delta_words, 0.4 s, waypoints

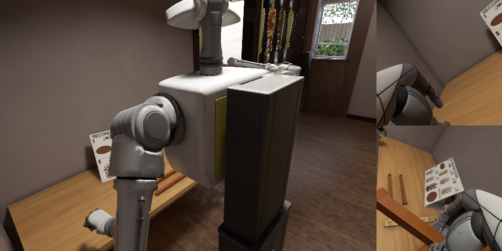R 193 409 1340, 1 100 -1, -100 1 -9, 14, tips 16 35 134, 26 65 135, 7 65 135, -11 64 132. L -408 708 659, -51 82 28, 72 58 -39, 13, tips 15 -30 134, 17 -72 135, 7 -47 80, -11 -43 71. Base. Camera 1411, -2 39 92, 100 4 0

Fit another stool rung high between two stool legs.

R up 1 away 11 tipaway 0 close 14t504529488i497484494m500493497r500494498 L right 0 tipaway 0t500500500i500500500m500500500r500500499 B500500500
